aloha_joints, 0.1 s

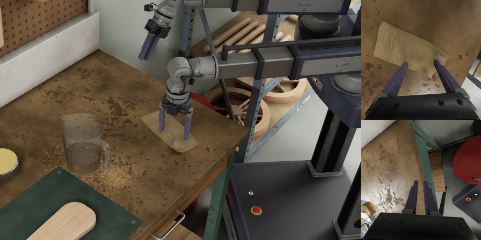R joints 1 72 84 12 -68 -118, 697 -133 50, 38 19 -91, -82 -38 -42, 14. L joints 7 89 107 0 -91 53, 641 240 27, -1 1 -100, -86 51 1, 72. Torso joints 656. Camera 949 1610 1287, -17 -74 -65, -98 15 9
[0.115, 0.089, 0.107, -0.008, -1.580, 0.919, 0.90, 0.014, 0.072, 0.084, 0.207, -1.181, -2.061, 0.17, 0.656]

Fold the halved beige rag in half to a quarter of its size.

[0.119, 0.089, 0.106, -0.005, -1.577, 0.888, 0.90, 0.014, 0.072, 0.084, 0.208, -1.181, -2.062, 0.17, 0.656]
